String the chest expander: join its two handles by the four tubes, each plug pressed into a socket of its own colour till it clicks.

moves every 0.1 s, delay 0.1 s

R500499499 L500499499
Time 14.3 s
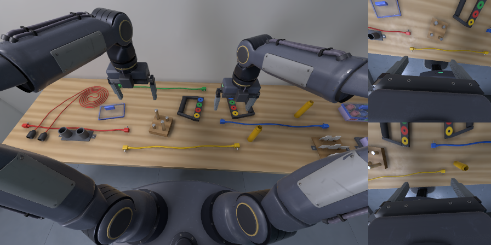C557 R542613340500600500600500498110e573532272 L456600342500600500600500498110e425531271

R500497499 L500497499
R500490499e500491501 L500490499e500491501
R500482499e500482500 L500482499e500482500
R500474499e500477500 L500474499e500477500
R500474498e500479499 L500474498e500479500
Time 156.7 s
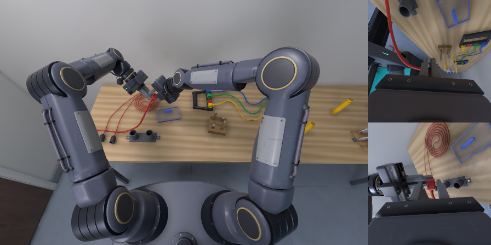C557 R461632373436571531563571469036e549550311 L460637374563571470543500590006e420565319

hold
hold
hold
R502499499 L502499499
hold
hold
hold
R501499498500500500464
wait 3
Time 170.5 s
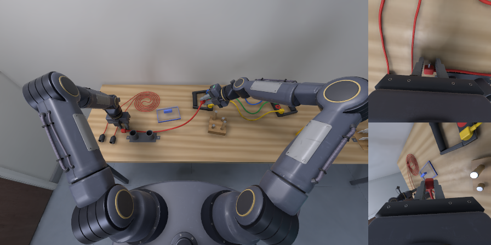C557 R522652383436571531564571469021e594568309 L409694367500600500600500501030e411572320

hold
hold
hold
hold
hold
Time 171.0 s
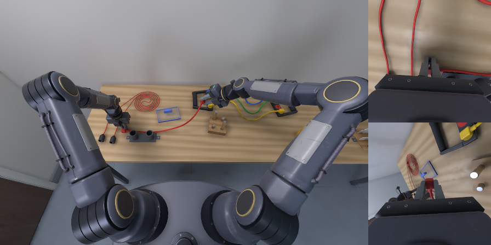C557 R522652383436571531564571469021e594568309 L409694367500600500600500501006e411572320

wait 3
R500499498499501500500 L500491499
R500499498497502499500 L500480499
R501499499492506497500 L500463500
R503499499487511495500 L500450499
R507499499482516492500 L500442499
R513499499480521490500 L500438499499500500500
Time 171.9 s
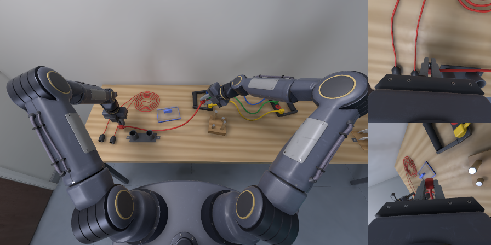C557 R522652383442576528563564456021e588563309 L409680367500600501600500501006e412563314

R518498498479523489500 L501437500
R523495496480524489500 L504437500
R530488490482525488500 L511438500500501500500
R536479483483526487500 L518440500500502500500
R538470476485527486500 L525450501
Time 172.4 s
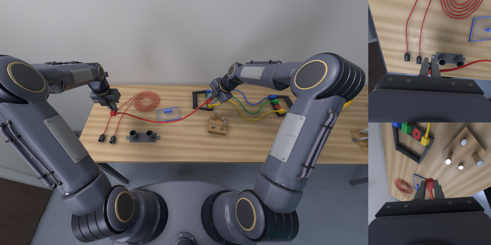C557 R531651382464592517548534419021e569552309 L410651367500600500600500501006e415548300

R536466472486527486500e486478478 L529463502500501500500
R531467472488525486500 L529480502
R526471476490522487500 L526492502500501500500
R518479483494515490500 L518499501
R510488489497508494500 L510500500
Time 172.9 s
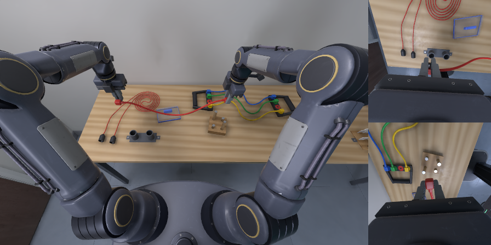C557 R549635369495600503506503400021e561541298 L424632369500600500600500499006e420543296

R504496494498503498500
hold
hold
hold
hold
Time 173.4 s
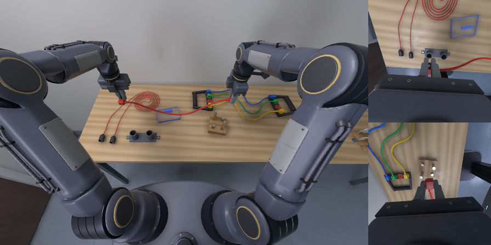C557 R552632367500600500499500400021e560540296 L427632369500600500600500498006e421543296

hold
hold
R499500499
hold
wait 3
B506494500
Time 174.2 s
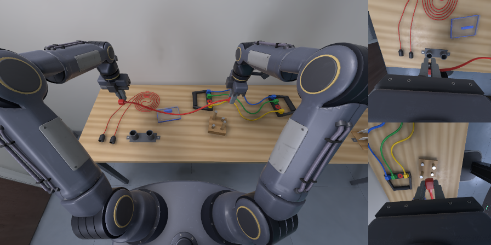C557 R552632367500600500499500400021e560540296 L427632369500600500600500498006e421543296

B515484500
B526473501
B534465501
B540460501
B542457501
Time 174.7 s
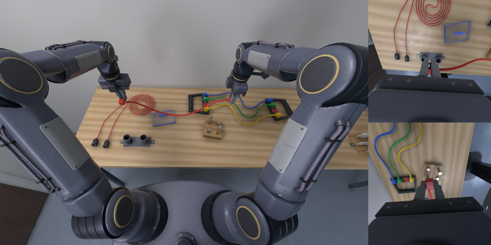C557 R552632367500600500499500400021e563540299 L427632369500600500600500498006e424543299

B539460501
B535464501
B528472501
B518482500
hold
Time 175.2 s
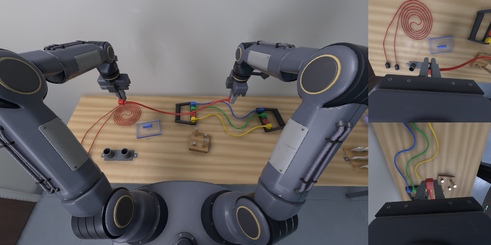C557 R551632366500600500499500400021e560539295 L426632369500600500600500498006e420542296

hold
L498499497
hold
hold
hold
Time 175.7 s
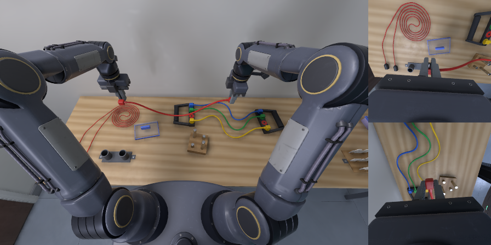C557 R552632367500600500499500400021e561540296 L427632369500600500600500498006e421543297

hold
hold
R508499500 L509499501500496498500
R519499501500499500500 L521499504499492495500
R536500503 L540499509497485492500
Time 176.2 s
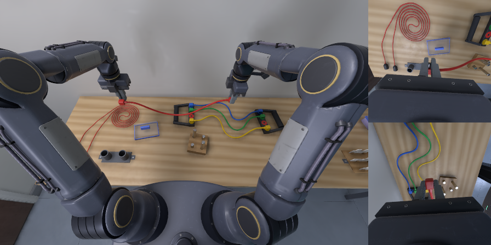C557 R553632367500600500499500400021e561540296 L428632369501600500600499500006e422543297

R548500504500498500500 L554500513495479489500
R557499505500497500500 L564502515493475487500
R559499505 L566504516492474486500
R558499504501498500500 L566508515491474486500
R560502505501497500500 L568512516490474486500
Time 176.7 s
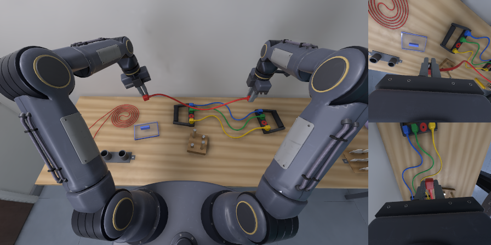C557 R577632369500600499502499400021e569543298 L455633376521598494591482537006e428548307

R560511505500497500500 L567515516488474486500
R559524505500498499500 L566516516487475487500
R553539505500498499500 L560516514485476487500
R546551504501498499500 L553516512484476487500
R531556502 L534516508483477488500
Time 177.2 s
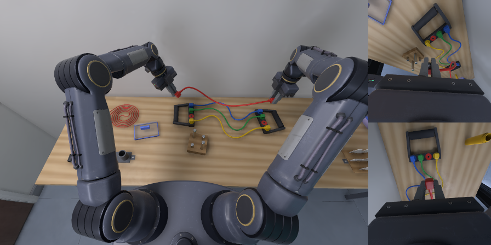C557 R607642372500600499507499400021e580553305 L490641384547587488559478578006e440561321

R515555500501499500500 L517515504482479489500
R504549499 L504513501484482490500
R499541499 L500512500487486492500
R499527499 L498508499492491495500
R499514499 L499504499496496497500
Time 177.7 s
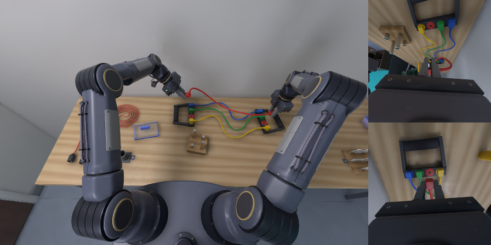C557 R616669373500600500509500400021e587568313 L500649387567573484526497597006e439572328

R499505499
hold
hold
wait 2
R499498499 L498499499
L497499499
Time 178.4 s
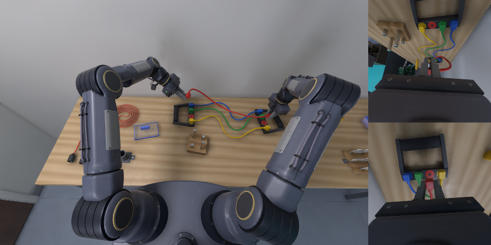C557 R616673373500600500508500400021e587570315 L500650387569570484522500597006e438574329

R498498499
hold
hold
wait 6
R500502499
R500505499
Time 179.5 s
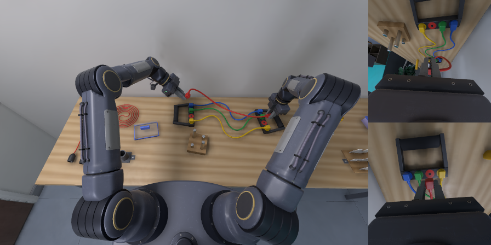C557 R616673373500600500508500400021e587570315 L499650387569571484523500597006e438573329

R501511499
R501515499
R500517499
R499516499500500499500
R499514499
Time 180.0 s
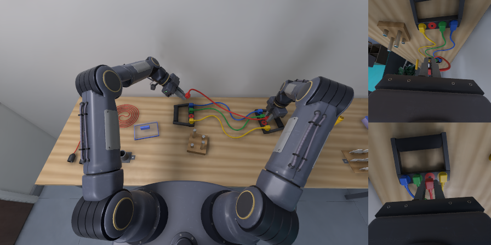C557 R617680373500600500508500400021e588574316 L499650387569571484523500597006e438573329

R500511499
R500510499
R499511498
R499510499
R499511499
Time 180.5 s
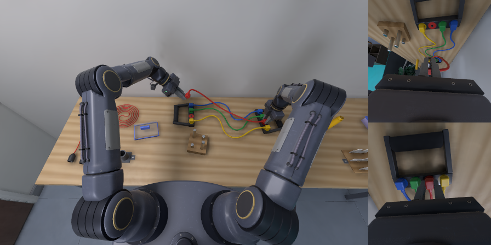C557 R617686373501600500508500400021e588578318 L499650387569571484523500597006e438573329

R499510499
hold
hold
R499512499
R499516499
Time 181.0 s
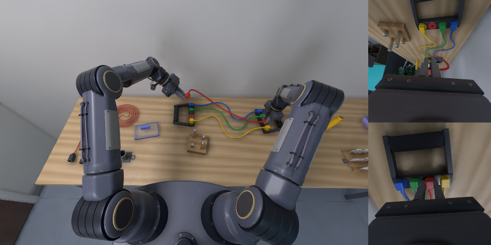C557 R617687374501600500508500400021e589579319 L499650388569570484523500597006e439574330

R499519499
R499519499
R499519499
R499518499
R499510499
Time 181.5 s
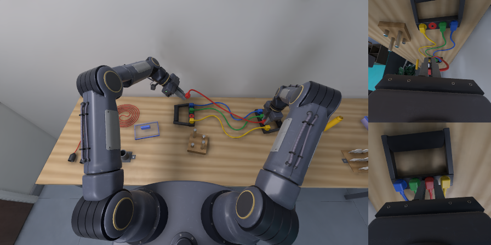C557 R618688374501600500508500400021e589580321 L500650388569570484523500597006e439574331

R499503499
R499501499
hold
hold
hold
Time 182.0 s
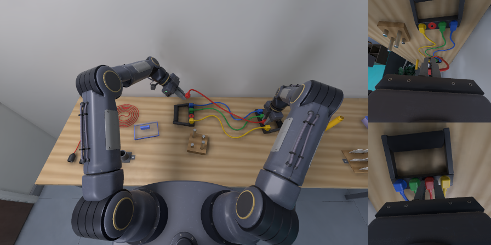C557 R617687373501600500508500400021e588579319 L499650387569570484523500597006e438574329

R499500499500500501513
R499499499
R499498499
R499495499
R499485499
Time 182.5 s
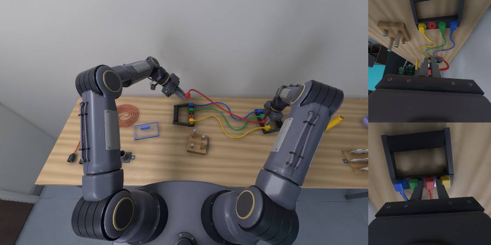C557 R617687373501600500508500400034e588579319 L499650387569571484523500597006e438573329

R499473499
R499456499
R496444499500499501500
R484438500501494504500e496468481
R470438502502489506500e495469479
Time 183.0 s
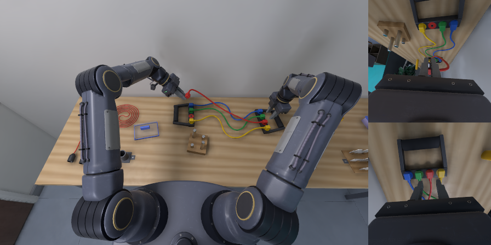C557 R616668373500600500509500400034e586569314 L499650387569571484523500597006e438573329

R452437504503484509500
R438439505504480512500
R431447506506477514500
R430459506508476514500
R430475507509476514500
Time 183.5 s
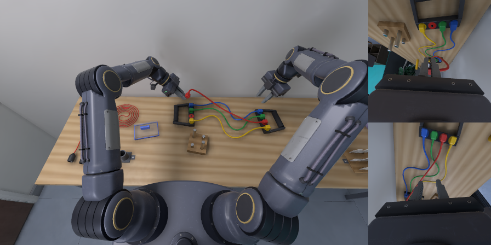C557 R591640376482598504537511408034e582553303 L499650387569570484523500597006e438573329

R428488507510476514500
R430497506511478513500
R431499506513479513500
R429500506515478513500
R430500506515479512500
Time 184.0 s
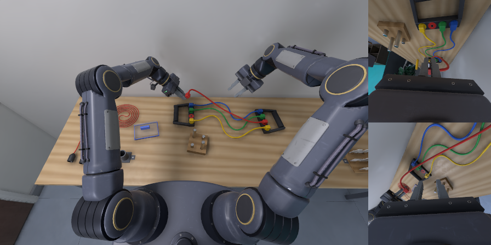C557 R551633380454588510567542438034e581550301 L499650387569571484523500597006e438573329

R430500506516480512500
R431501507517482512500
R435506507516484510500
R438512507513487508500
R451518506508493505500
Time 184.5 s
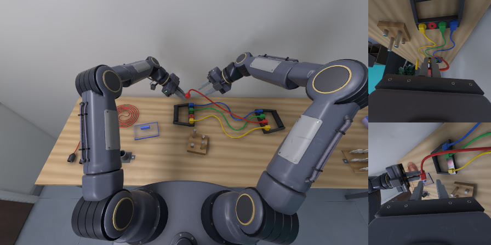C557 R516635384434574515571567477034e580556308 L499650387569571484523500597006e438573329

R464522505504497503500
R477520504502499501500
R486514503
R493507501
R497503499
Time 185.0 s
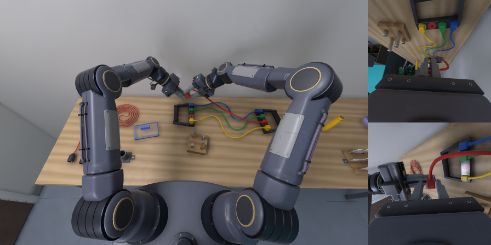C557 R501644387431571515569571485034e575564317 L499650387569570484523500597006e438573329

hold
hold
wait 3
R501500499
hold
hold
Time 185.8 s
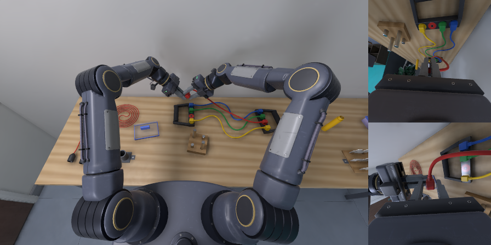C557 R501645387431571515569571485034e575565317 L499650387569570484523500597006e438573329

hold
R500499499500500500466
hold
hold
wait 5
L500500499500500500524
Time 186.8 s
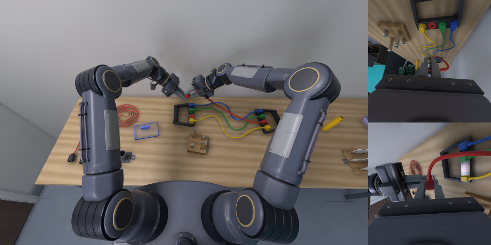C557 R501645387431571515569571484021e575565317 L499650387569570484523500597006e438573329

hold
hold
hold
hold
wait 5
L496495499
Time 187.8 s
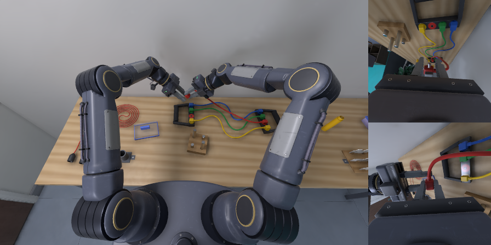C557 R501645387431571515569571484021e575565317 L499650387569570484523500597030e438574329

L491489501
L484484502
L480481501501501501500
R500499499497503498500 L476482496506505503500
R502499498492508496500 L474486488512511506500
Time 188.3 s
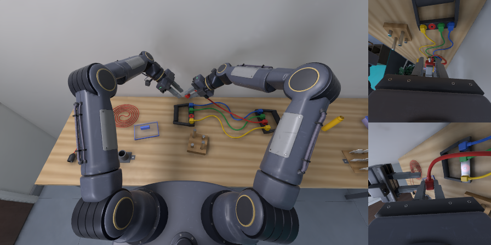C557 R501645387431571515569570484021e575565317 L492643388568571484523499597030e436571327

R503499498486515492500 L470490480517518510500
R505499498481521489500 L466491475521524513500
R505498498478526486500 L462490472522528514500
R506499498478529485500 L460490471521530515500
R506499498481531485500 L461491471518530516500
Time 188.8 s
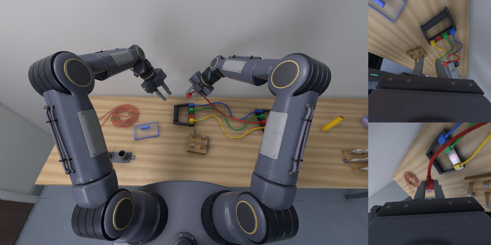C557 R504645386450586511567546442021e561557316 L475638377547588489561477576030e431555315

R507500498482532484500 L461491471517532517500
R507499497484532484500 L461490471514533517500
R506500497487533483500 L461490472512533518500
R506504498490533483500 L465491474509530517500
R506512498492532484500 L469492477506528515500
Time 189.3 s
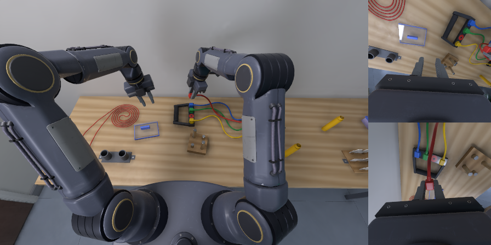C557 R507645386478598505534512407021e540554314 L457634364518598496594484529030e427542298

R505525498495526487500e473518509 L478495483503520511500
R504540499497517491500 L489497491501510506500
R503548499499509495500 L497498496500503503500
R502548499 L500499498500501501500
R501539498500501500500
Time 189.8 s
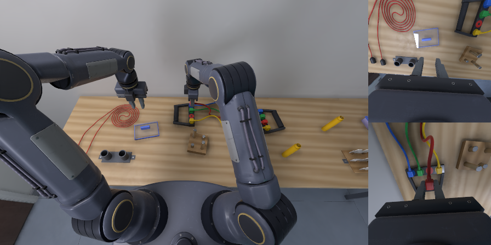C557 R509663385501600500495500400021e526563319 L447632357500600500600500498030e426538290

R500525498
R500513499
hold
hold
hold
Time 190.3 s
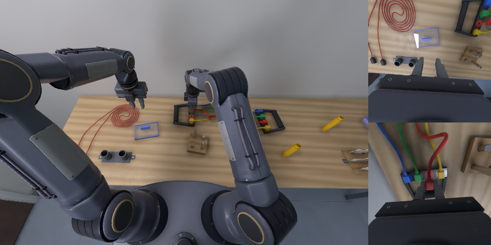C557 R509673385501600500495500400021e525570322 L447632357500600500600500498030e426537290

hold
hold
L502499499
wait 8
R501503499
R501506499
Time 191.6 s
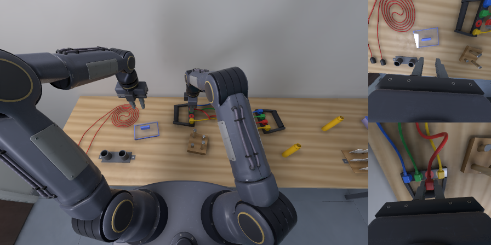C557 R509673385500600500495500400021e525570322 L447632357500600500600500498030e426537290

R501512499
R501515499
R501517499501500501500
R501517500
R501514499
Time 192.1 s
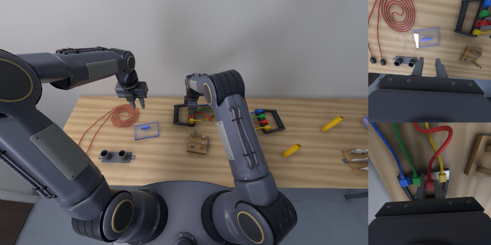C557 R509680385500600500495500400021e524573324 L447632357500600500600500498030e426537290

R501511499
R500511499
R500511499
R501510499
R501511499
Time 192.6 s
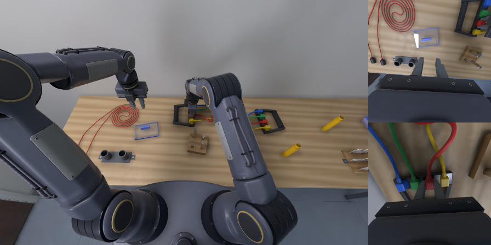C557 R509686386500600501495501400021e524577326 L447632357500600500600500498030e426537290

R501510499 L501500500
hold
hold
hold
R501512499
R501516499
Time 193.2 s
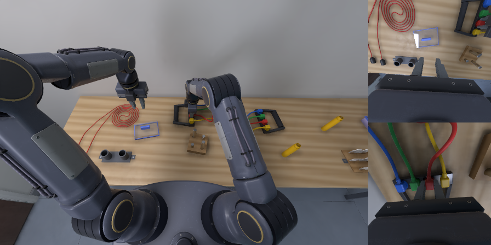C557 R509687386500600500495500400021e524578327 L447632358500600500600500498030e426538291

R501519499
R501518499
R501519499
R501517499
R500500501500500500500
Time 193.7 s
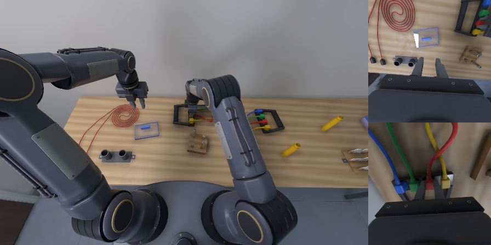C557 R509688387499600500495500400021e524580329 L447632358500600500600500498030e426538292

hold
hold
hold
hold
R501500498500500500511
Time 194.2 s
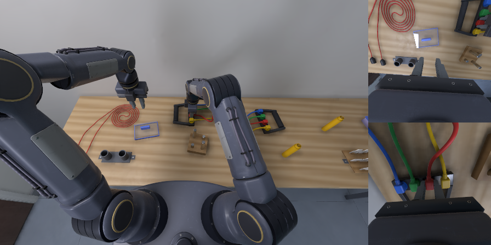C557 R509688386499600500495500400021e524579327 L447632357500600500600500498030e426537290

hold
hold
hold
hold
hold
R500494499
